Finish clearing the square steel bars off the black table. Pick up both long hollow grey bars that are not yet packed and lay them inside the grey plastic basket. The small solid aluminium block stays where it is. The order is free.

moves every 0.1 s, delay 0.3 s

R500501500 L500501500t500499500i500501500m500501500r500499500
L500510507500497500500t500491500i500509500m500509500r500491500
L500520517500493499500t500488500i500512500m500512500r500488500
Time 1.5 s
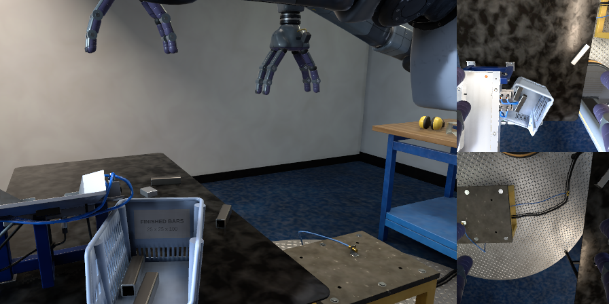C514 R541522530500600500409500458151t522413676i522587676m478587676r478413676e642498534 L444494465500600500591500542151t522588676i522412676m478412676r478588676e478472374

L500529527501489498500t500489500i500511500m500511500r500489500
L499535535501486498500t500493500i500511500m500511500r500489500
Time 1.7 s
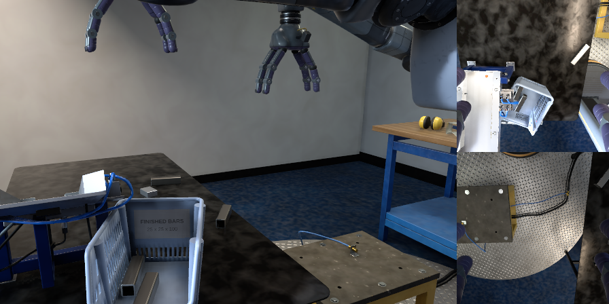C514 R541521530500600500409500458151t522413676i522587676m478587676r478413676e642497534 L444494465500600500590500543151t522587676i522413676m478413676r478587676e477472374

L499538538501485499500t500495500i500511500m500511500r500489500
L499538538502485499500t500495500i500511500m500511500r500489500
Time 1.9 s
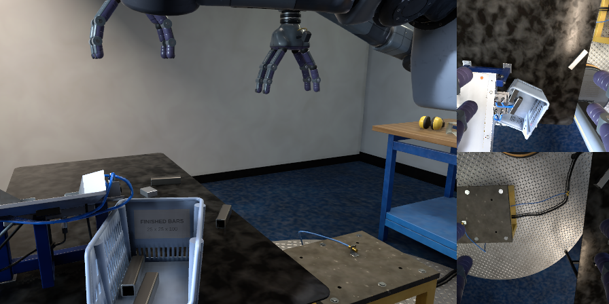C514 R541521530500600500409500458151t522413676i522587676m478587676r478413676e641497534 L444499470501600500587499549135t522577676i522423676m478423676r478577676e476475377

L499537538502484499500t500494500i500511500m500511500r500489500
L499537539502484499500t500493500i500511500m500511500r500489500
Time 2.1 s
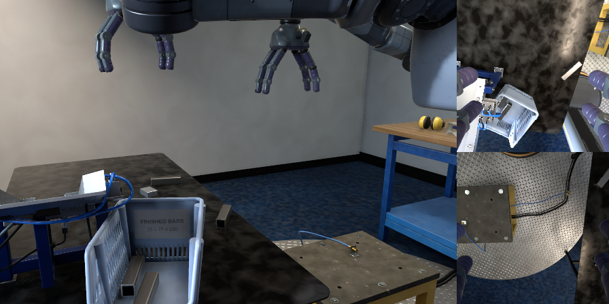C514 R541522530500600500409500458151t522413676i522587676m478587676r478413676e642497534 L443506478503600501581497558124t522573676i522429676m478429676r478571676e475480383

L499536540502484500500t500492500i500511500m500511500r500489500
L499537540502484500500t500491500i500512500m500512500r500488500
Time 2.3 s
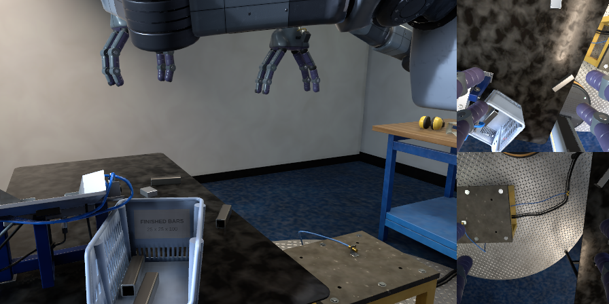C514 R541522531500600500409500458151t522413676i522587676m478587676r478413676e642497534 L443514486504600502574495567114t522569676i522436676m478436676r478564676e474485390

L499537540503484500500t500491500i500512500m500512500r500488500
L499537539503484500500t500491500i500512500m500512500r500488500
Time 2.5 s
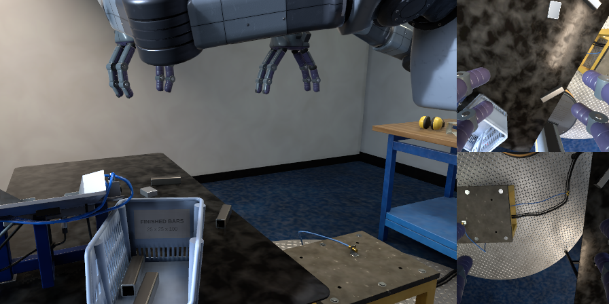C514 R541521530500600500409500458151t522413676i522587676m478587676r478413676e642497534 L443521495505600504565494576103t522565676i522443676m478443676r478557676e474490397

L499536539503485500500t500491500i500512500m500512500r500488500
L499537539503485500500t500491500i500512500m500512500r500488500
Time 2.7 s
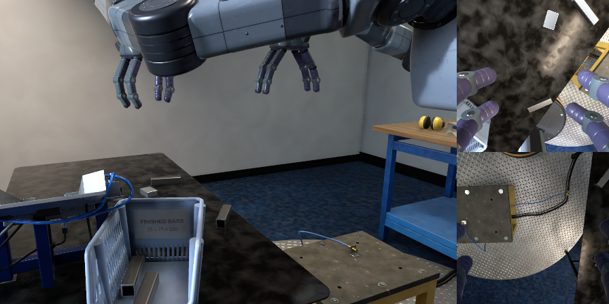C514 R541522530500600500409500458151t522413676i522587676m478587676r478413676e642497534 L442529504505600505555493583090t522559676i522450676m478450676r478550676e475494403

L499537539503484500500t500489500i500505500m500505500r500495500
L499537539503484500500t500488500i500505500m500505500r500495500
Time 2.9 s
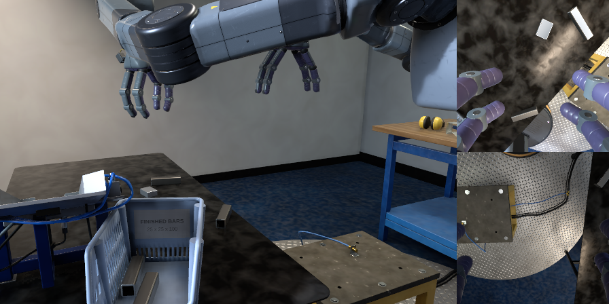C514 R541522530500600500409500458151t522413676i522587676m478587676r478413676e642497534 L442536512505600507545491589077t522553676i522457676m478457676r478543676e476497410

L499538538503484501500t500488500
L499538537503484501500t500497499i500508499m500508499r500492499
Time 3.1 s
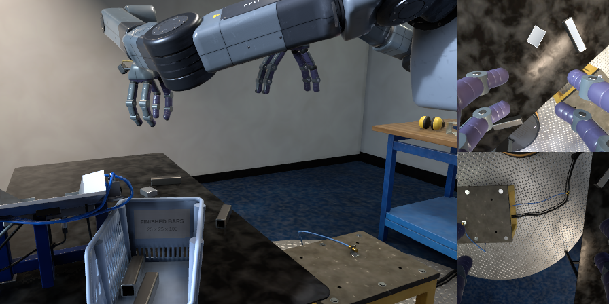C514 R541521530500600500409500458151t522413676i522587676m478587676r478413676e642497534 L442544521505599509534489593064t522547676i522464676m478464676r478536676e477500417

L499539537504484501500t500490497i500519495m500519495r500481495
L499541536504484501500t500496499i500504499m500504499r500496499
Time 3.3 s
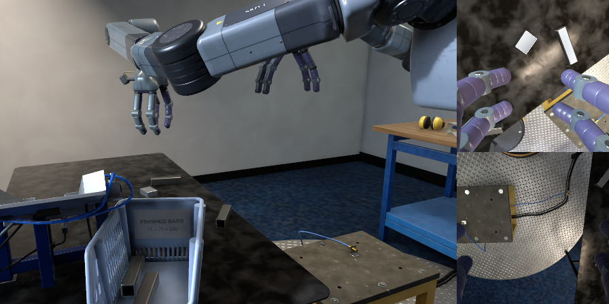C514 R541522530500600500409500458151t522413676i522587676m478587676r478413676e642497534 L442552530504599511523488597054t522539676i522466676m478466676r478534676e480502424

L498542533503484501500t500498501i500494501m500494501r500506501
L499543530503484502500
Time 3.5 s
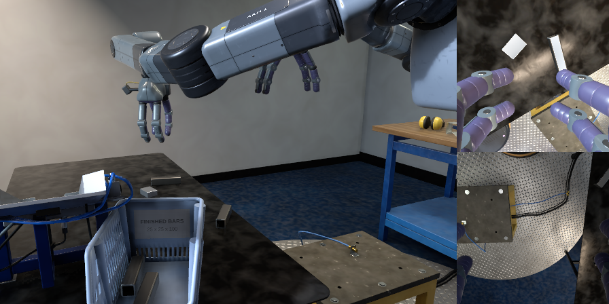C514 R541522530500600500409500458151t522413676i522587676m478587676r478413676e642497534 L442559538503599513511486598047t522536676i522470676m478470676r478530676e482504431

L499541524503486502500
L499536515503488502500
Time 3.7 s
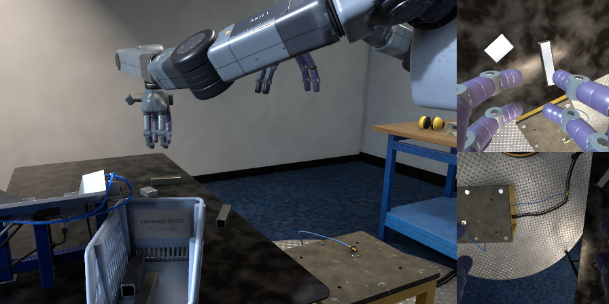C514 R541522530500600500409500458151t522413676i522587676m478587676r478413676e642497534 L442568546501599515499485599035t522531675i522477674m478477674r478523674e486506438

L498525507502492502500
L499513502
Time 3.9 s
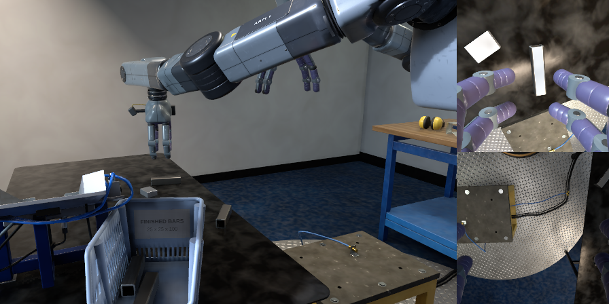C514 R541522531500600500409500458151t522413676i522587676m478587676r478413676e642497534 L441577552499599517488483598044t522532676i522469676m478469676r478531676e490506445

L499504500
hold
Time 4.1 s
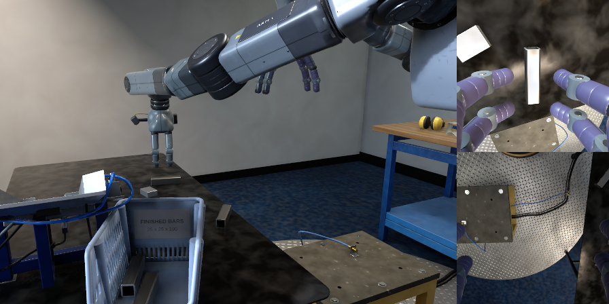C514 R541522531500600500409500458151t522413676i522587676m478587676r478413676e642497534 L441584555497598518480482596045t522533676i522468676m478468676r478532676e493507449

hold
hold
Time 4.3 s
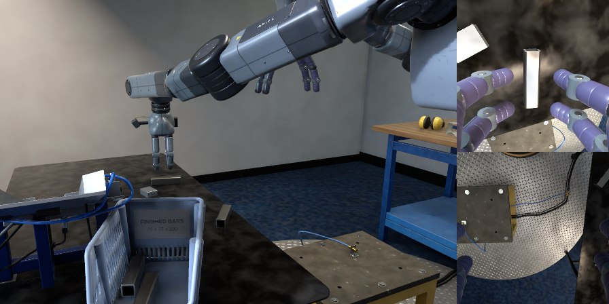C514 R541522530500600500409500458151t522413676i522587676m478587676r478413676e642497534 L441585555496598518479481596045t522533676i522468676m478468676r478532676e494507450

hold
L500504500
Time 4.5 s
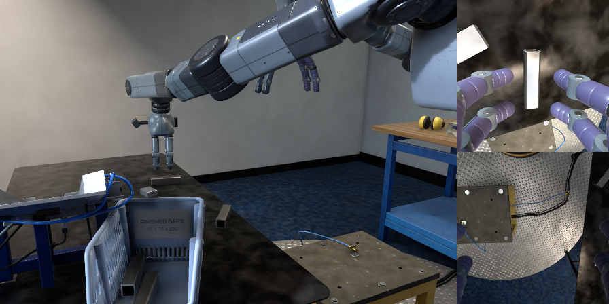C514 R541522530500600500409500458151t522413676i522587676m478587676r478413676e642497534 L441585555496598518479481596045t522533676i522468676m478468676r478532676e493507450

L500505500
hold
hold
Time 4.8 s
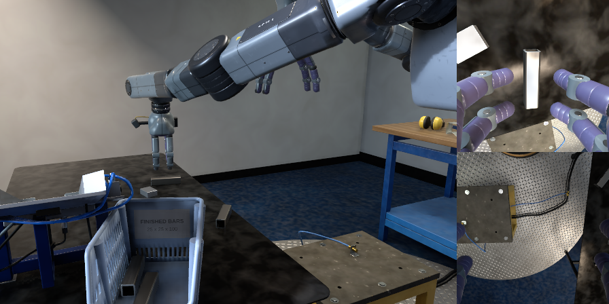C514 R541522530500600500409500458151t522413676i522587676m478587676r478413676e642497534 L441585555496598518479481596045t522533676i522468676m478468676r478532676e493507450

L503512504501500500500
L505523508502500500500
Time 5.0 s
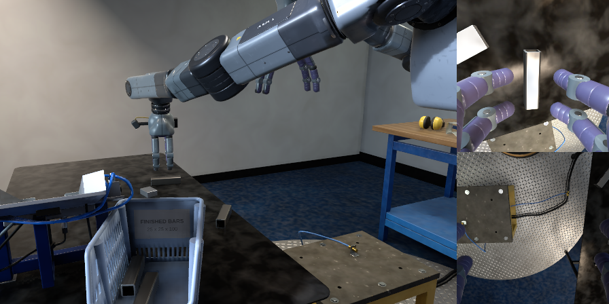C514 R541522530500600500409500458151t522413676i522587676m478587676r478413676e642497534 L441585555496598518479481596045t522533676i522468676m478468676r478532676e493507450

L505530507
L502530503
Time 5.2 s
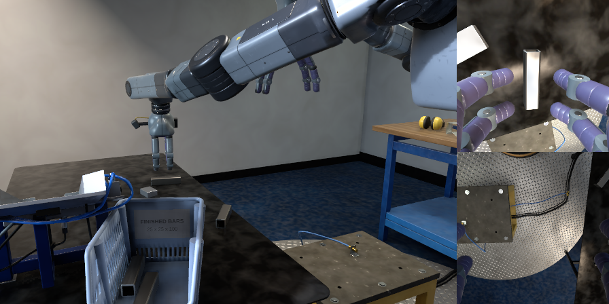C514 R541522530500600500409500458151t522413676i522587676m478587676r478413676e642497534 L441586555496598519479481596045t522533676i522468676m478468676r478532676e493507450

L500526501
L499519500
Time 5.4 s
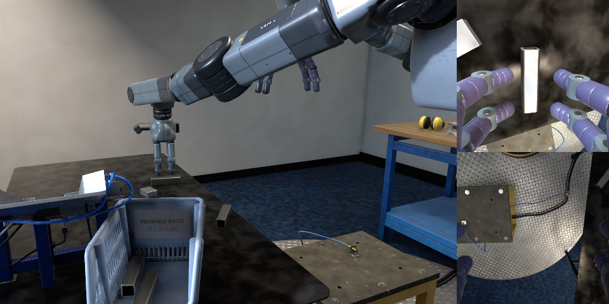C514 R541521530500600500409500458151t522413676i522587676m478587676r478413676e642497534 L442591557496598520479480596045t522533676i522468676m478468676r478532676e495508452

L500510500
hold
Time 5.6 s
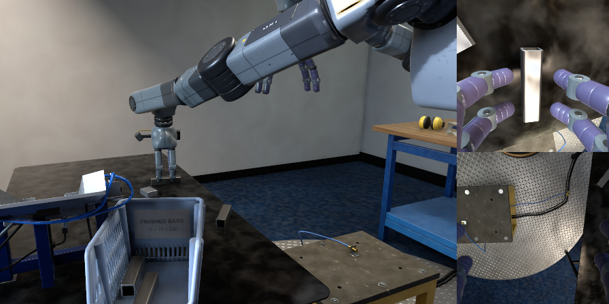C514 R541522531500600500409500458151t522413676i522587676m478587676r478413676e642497534 L442597557496598520479480596045t522533676i522468676m478468676r478532676e498508455

L500503500
hold
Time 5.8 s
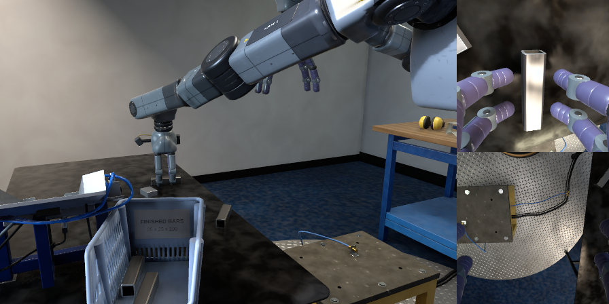C514 R541522530500600500409500458151t522413676i522587676m478587676r478413676e642497534 L442600557496598520479480596045t522533676i522468676m478468676r478532676e499507457

Lt500495500i500504500m500504500r500496500
Lt500488500i500512500m500512500r500488500
Lt500488500
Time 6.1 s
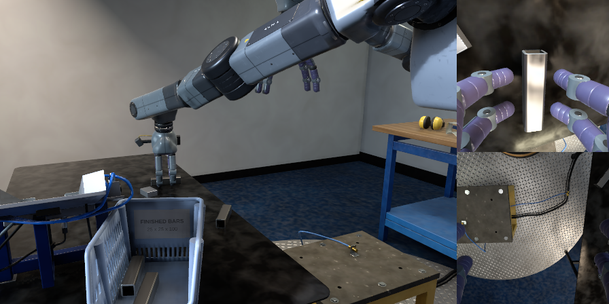C514 R541521530500600500409500458151t522413676i522587676m478587676r478413676e642497534 L442600557496598520479480596045t522533676i522468676m478468676r478532676e500508457

Lt500496500i500504500m500504500r500496500
Lt500491497i500512496m500512496r500488496
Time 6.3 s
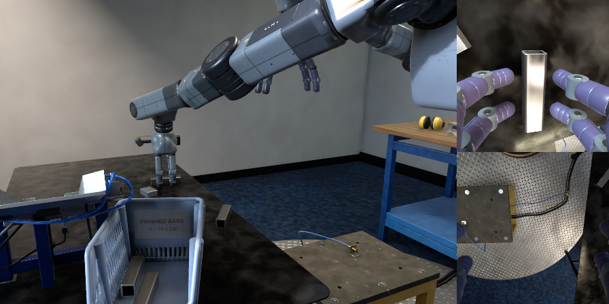C514 R541522530500600500409500458151t522413676i522587676m478587676r478413676e642497534 L442600558496598520479479596040t522530676i522470676m478470676r478530676e500508457

Lt500482492i500525489m500525489r500475489
Lt500474488i500537482m500536482r500463482
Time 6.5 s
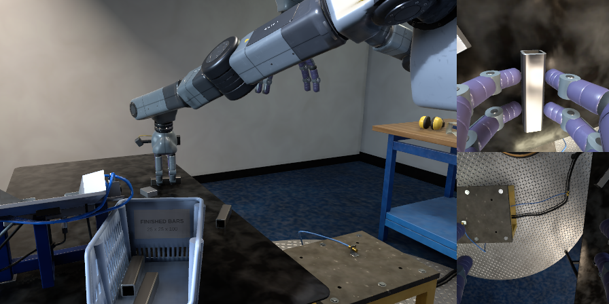C514 R541522530500600500409500458151t522413676i522587676m478587676r478413676e642497534 L442600558496598520479479596025t522521676i522478676m478478676r478522676e500508457

Lt500475488i500536482
Lm500535482r500466483
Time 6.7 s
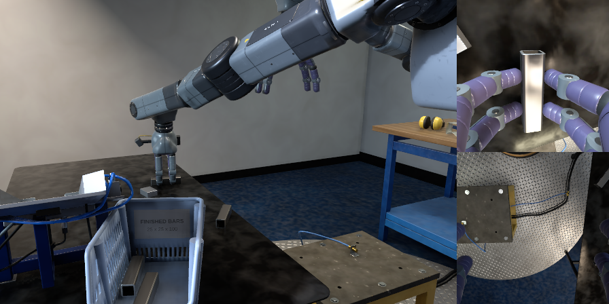C514 R541522530500600500409500458151t522413676i522587676m478587676r478413676e642497534 L442600557496598520479480596022t522520675i522479675m478480675r478521675e500508457

Lt500477489
hold
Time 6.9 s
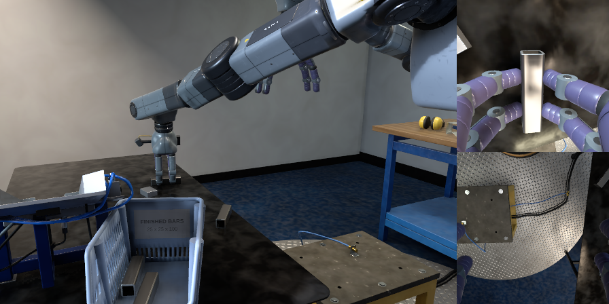C514 R541522530500600500409500458151t522413676i522587676m478587676r478413676e642497534 L442600557496598520479480596019t522518675i522480675m478480675r478519674e500508457

hold
L500491500
L501479500500499500500
L505474495501495500500
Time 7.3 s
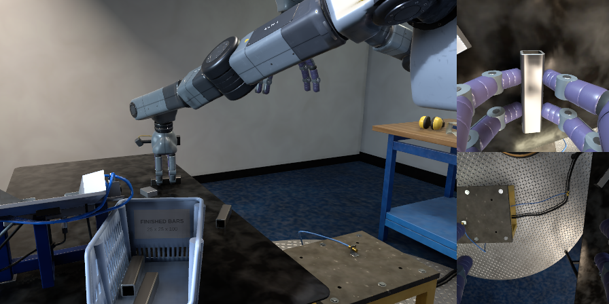C514 R541522530500600500409500458151t522413676i522587676m478587676r478413676e642497534 L442600557496598520479480596019t522518675i522480675m478480675r478519674e500508457

L512476489500491500500
L518481482500488500500
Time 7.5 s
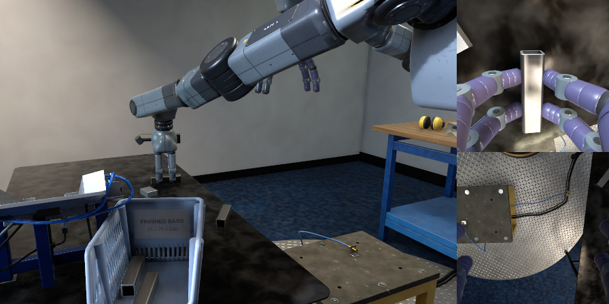C514 R541522531500600500409500458151t522413676i522587676m478587676r478413676e642497534 L442597558495598520479480596019t522518675i522480675m478480675r478519674e499508456

L524484478500486499500e481506460
L527488472499485499500
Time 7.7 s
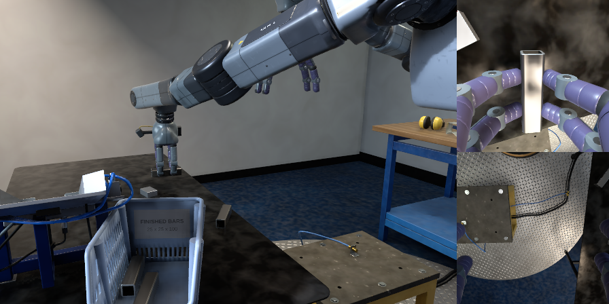C514 R541522531500600500409500458151t522413676i522587676m478587676r478413676e642497534 L444591556494598520474479594019t522518675i522480675m478480675r478519674e495510451

L529488469499483499500
L529489467500482499500r500467484
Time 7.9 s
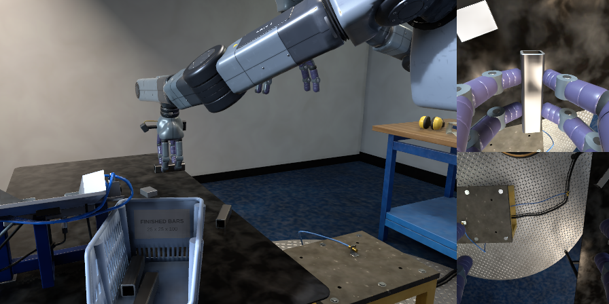C514 R541522530500600500409500458151t522413676i522587676m478587676r478413676e642497534 L448587552491598520465478591019t522518675i522480675m478480675r478519674e491512442

L528489465500481499500
L527489463499481498500
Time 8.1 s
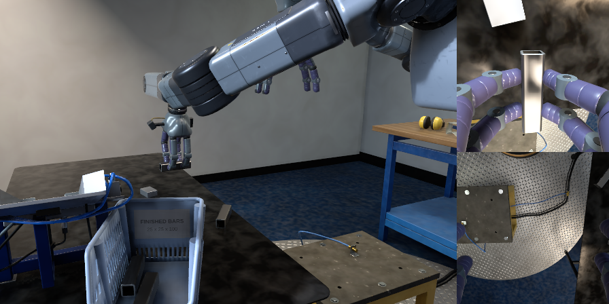C514 R541522531500600500409500458151t522413676i522587676m478587676r478413676e642497534 L454583546489598519455478587019t522518675i522480675m478480675r478519674e487513433

L525490463499481498500
L523490462499481499500
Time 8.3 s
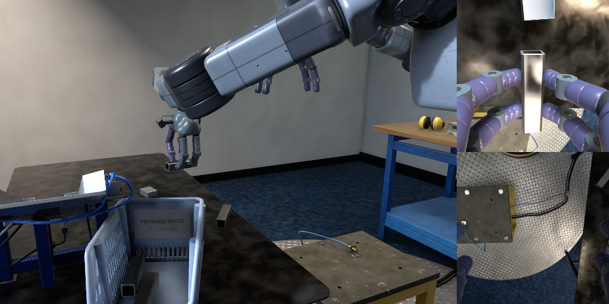C514 R541522531500600500409500458151t522413676i522587676m478587676r478413676e642497534 L461580539487597518443478579019t522518675i522480675m478480675r478519674e484514424

L522491461499481499500
L521491460499481499500
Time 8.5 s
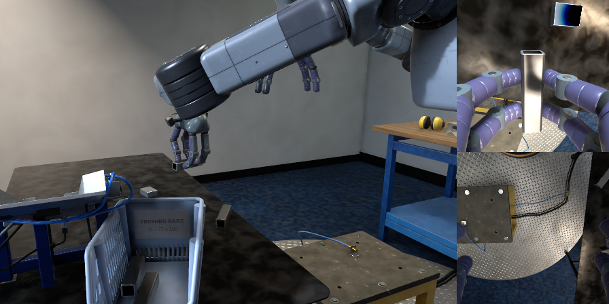C514 R541522530500600500409500458151t522413676i522587676m478587676r478413676e642497534 L466578531485598516432478570019t522518675i522480675m478480675r478519674e482513416

L520491459499482499500
L518491459499482499500
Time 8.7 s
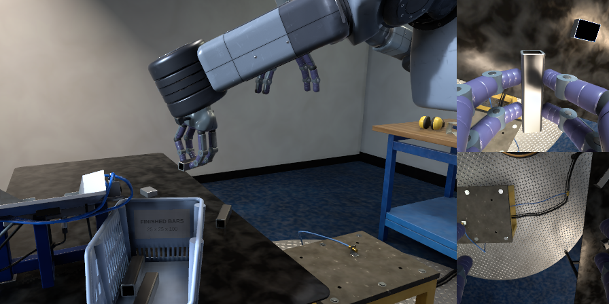C514 R541522531500600500409500458151t522413676i522587676m478587676r478413676e642497534 L471575522483598514423478560019t522518675i522480675m478480675r478519674e481511409

L516491458499481499500
L514491458499481499500
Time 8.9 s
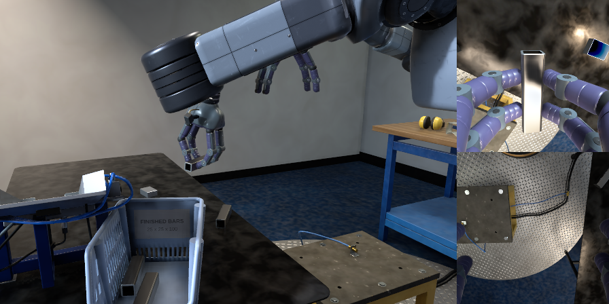C514 R541522530500600500409500458151t522413676i522587676m478587676r478413676e642497534 L476573513481598511415478549019t522518675i522480675m478480675r478519674e479508402

L512492457499481499500
L510492457499481500500
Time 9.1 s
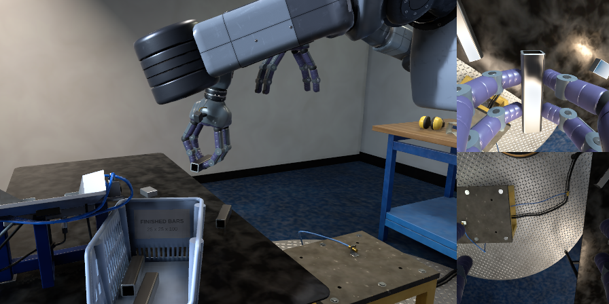C514 R541522530500600500409500458151t522413676i522587676m478587676r478413676e642497534 L480570504480598509410479537019t522518675i522480675m478480675r478519674e478505395

L509492456499481500500
L507492456500481499500
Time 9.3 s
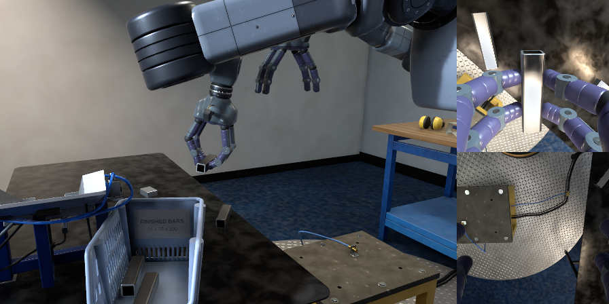C514 R541522530500600500409500458151t522413676i522587676m478587676r478413676e642497534 L483568495479598506405479524019t522518675i522480675m478480675r478519674e478499389

L505492455500481499500
L503492455499481499500
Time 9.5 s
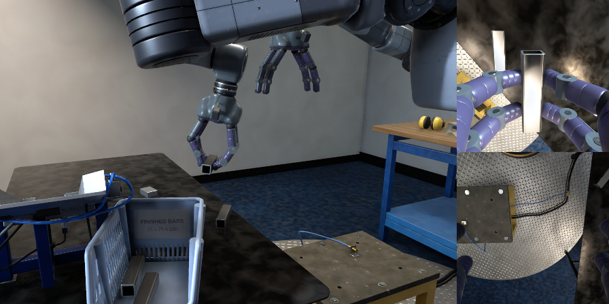C514 R541522530500600500409500458151t522413676i522587676m478587676r478413676e642497534 L486566485479598503403478510019t522518675i522480675m478480675r478519674e477492382

L502493455499481499500
L499494455500481499500
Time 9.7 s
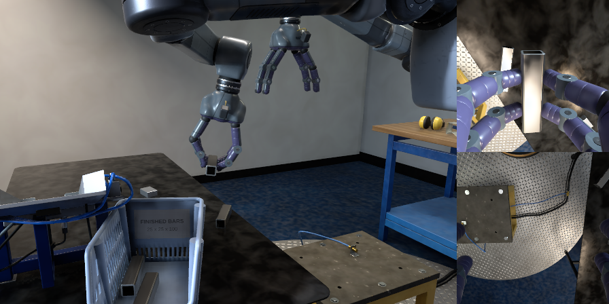C514 R541522530500600500409500458151t522413676i522587676m478587676r478413676e642497534 L487564475479598500402479496019t522518675i522480675m478480675r478519674e477481376

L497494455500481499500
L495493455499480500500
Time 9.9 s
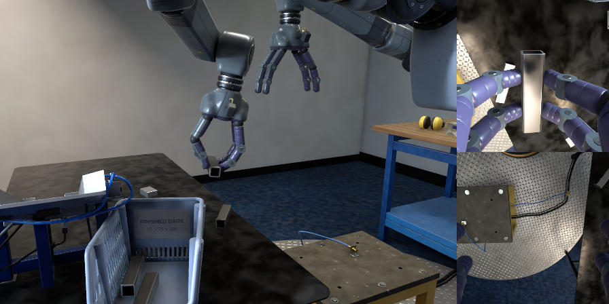C514 R541522530500600500409500458151t522413676i522587676m478587676r478413676e642497534 L488562465479598497404479483019t522518675i522480675m478480675r478519674e479468371

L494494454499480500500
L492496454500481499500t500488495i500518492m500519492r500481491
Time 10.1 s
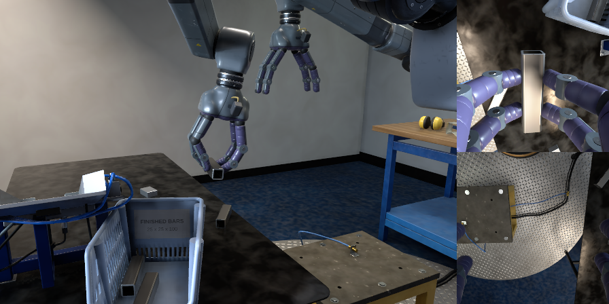C514 R541522531500600500409500458151t522413676i522587676m478587676r478413676e642497534 L488560455480598494407479469019t522518675i522480675m478480675r478519674e484454366

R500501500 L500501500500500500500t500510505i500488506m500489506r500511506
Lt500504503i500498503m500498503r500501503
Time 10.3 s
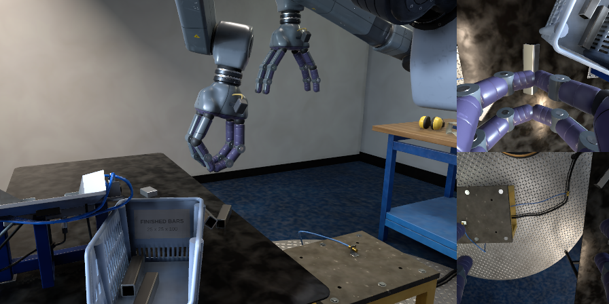C514 R541521530500600500409500458151t522413676i522587676m478587676r478413676e641497534 L487558445481598491413479456000t522508670i522495669m478493669r478507670e490442362

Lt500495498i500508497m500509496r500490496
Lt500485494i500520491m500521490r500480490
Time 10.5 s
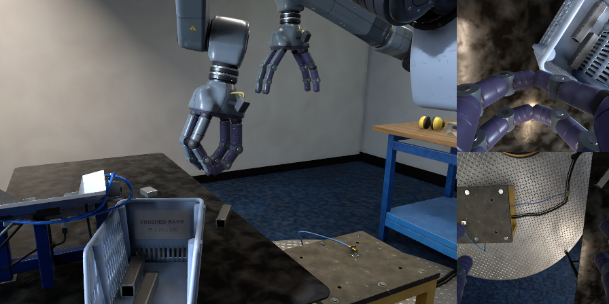C514 R541521530500600500409500458151t522413676i522587676m478587676r478413676e641497534 L486557437482598489418479446000t522508671i522494670m478493670r478507671e498433358

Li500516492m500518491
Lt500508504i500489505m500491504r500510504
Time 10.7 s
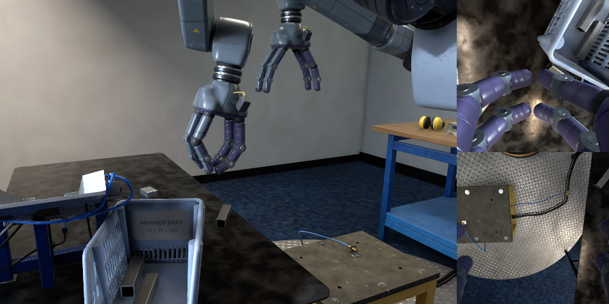C514 R541521530500600500409500458151t522413676i522587676m478587676r478413676e641497534 L487557443481598490415479452003t522513674i522491673m478490673r478510673e494437360

Lt500509503i500487504m500489504r500511504
L495504507500496499500t500517503i500480504m500481504r500518504
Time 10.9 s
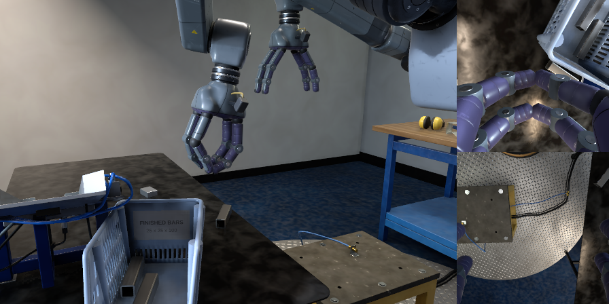C514 R541521531500600500409500458151t522413676i522587676m478587676r478413676e641497534 L487557443481598490415479453000t522509672i522495671m478493672r478507672e494437360

L489504514501490498500t500520501i500477502m500478502r500522502
L484506519502486497500t500524500i500475500m500474500r500525500
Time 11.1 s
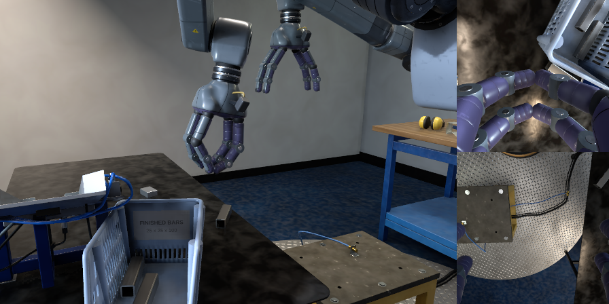C514 R541521530500600500409500458151t522413676i522587676m478587676r478413676e641497534 L487557442481598490415479453001t522512674i522491673m478491673r478510673e494437360

L481508520502483497500t500525500i500473500m500473500r500527500
L479510520503482498500t500526500i500473500m500473500r500527500
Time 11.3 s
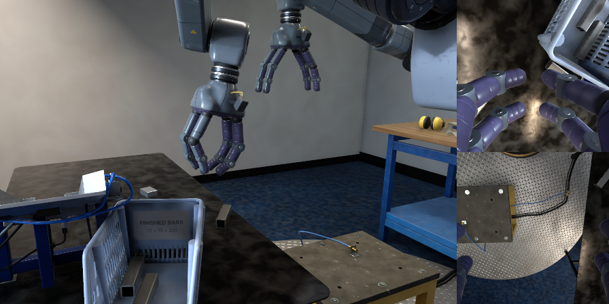C514 R541521530500600500409500458151t522413676i522587676m478587676r478413676e641497534 L486557444483598489417480449024t522522676i522479676m478479676r478521676e493438360

L477512518503482498500t500526500i500472500m500473500r500528500
L477515515503481498500t500523499i500473499m500473499r500527499
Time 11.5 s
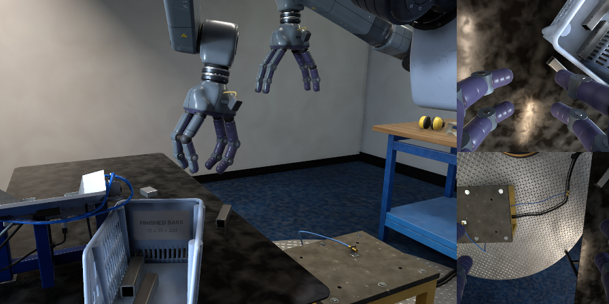C514 R541521531500600500409500458151t522413676i522587676m478587676r478413676e641497534 L482558449486598489423482439055t522538676i522463676m478463676r478536676e490442362

L477518513504481498500t500525499i500473499m500473499r500527499
L477521510504482498500t500520500i500479499m500479499r500521499
